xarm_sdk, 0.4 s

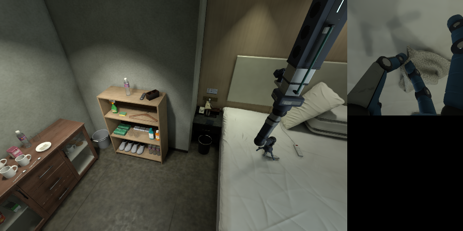R 96 -123 74, 3 -2 -100, 79 -61 3, 0, tips 0 -7 149, 90 0 145, -2 8 148, -101 0 140. Base. Camera -1251 728 1529, 79 13 -60, 16 -99 0
arm.set_servo_cartesian([96.4, -122.8, 73.7, 178.1, 0.1, 52.6])
arm.set_gripper_position(0)
arm.move_thumb(0.0, -7.0, 148.9)
arm.move_index(89.6, -0.1, 145.1)
arm.move_middle(-1.9, 8.2, 147.9)
arm.move_ring(-100.5, -0.1, 140.4)
base.move(0.0, 0.0, 0.0)

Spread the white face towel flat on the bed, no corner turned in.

arm.set_servo_cartesian([82.1, -104.7, 62.0, 179.8, 0.0, 59.0])
arm.move_thumb(0.0, 25.8, 124.8)
arm.move_index(90.2, -0.1, 145.3)
arm.move_middle(0.0, -33.1, 112.9)
arm.move_ring(-101.5, -0.1, 139.3)
